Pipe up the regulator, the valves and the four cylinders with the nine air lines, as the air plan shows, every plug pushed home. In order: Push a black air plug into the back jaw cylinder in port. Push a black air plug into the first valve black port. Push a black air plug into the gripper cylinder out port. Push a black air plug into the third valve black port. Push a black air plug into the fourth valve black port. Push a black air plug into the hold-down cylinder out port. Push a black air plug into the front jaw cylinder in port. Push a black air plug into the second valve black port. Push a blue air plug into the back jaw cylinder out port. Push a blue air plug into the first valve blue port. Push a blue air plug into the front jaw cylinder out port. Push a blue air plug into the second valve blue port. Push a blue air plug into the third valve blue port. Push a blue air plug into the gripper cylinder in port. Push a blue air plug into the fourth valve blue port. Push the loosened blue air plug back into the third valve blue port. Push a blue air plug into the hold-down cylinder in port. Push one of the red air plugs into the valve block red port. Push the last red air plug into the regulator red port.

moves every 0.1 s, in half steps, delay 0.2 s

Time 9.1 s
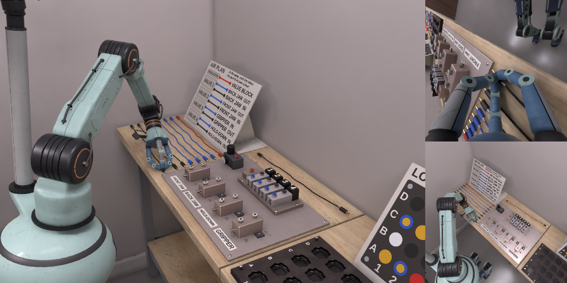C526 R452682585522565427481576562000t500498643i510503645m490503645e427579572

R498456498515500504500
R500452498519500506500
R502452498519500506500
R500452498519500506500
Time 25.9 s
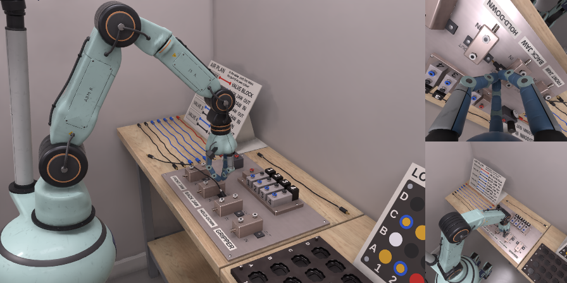C526 R506663531504600494439507579002t500496644i510506648m490507648e441543514

hold
Rt500509493i507503499m493503499
Rt500519485
Ri507503499m493503499
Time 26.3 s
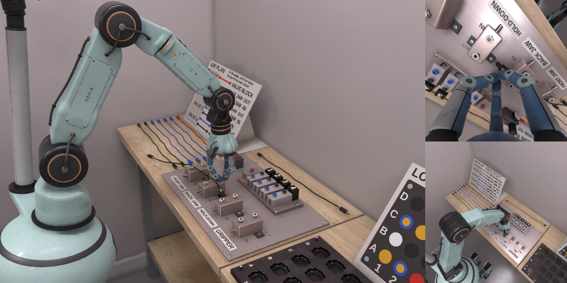C526 R506663530505600493439508579002t500498643i510507648m490507648e441543514

Rt500511490i507503500m494503500
Rm496502500
Rt500501498i503502500
hold
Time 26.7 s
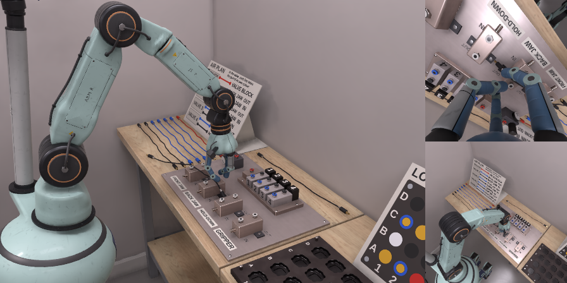C526 R506663530505600493439508579023t500516629i519511647m481511647e441543514

Rt500500498
hold
Rt500500498
Rt500500498
Rt500500498
R498502500t500501497
R498510500502504496500t500501497
R498520500503506494500t500501497
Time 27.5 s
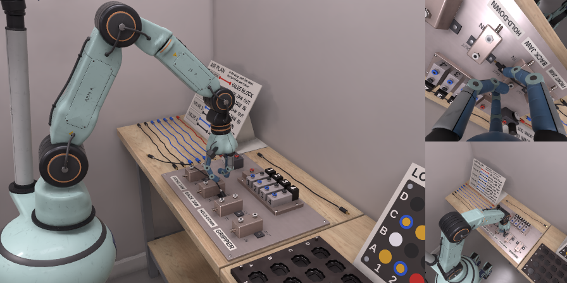C526 R506663530505600493439508579024t500516624i520511647m481511647e441543514

R498532500503508490500t500501498
R498540500505510487500
R498542500503508490500
R498540500501506494500
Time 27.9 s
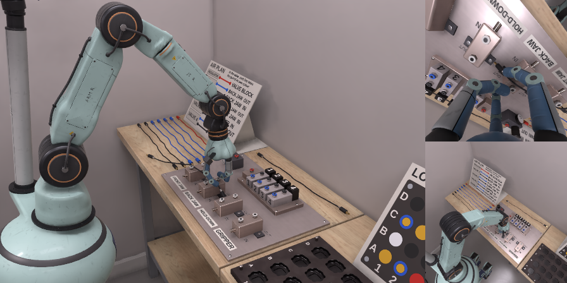C526 R506671531512599496445510583025t500517621i520511647m481511647e442544515

R498534500t500500501
R498524500
R500512500t500499502
R500504500t500499502
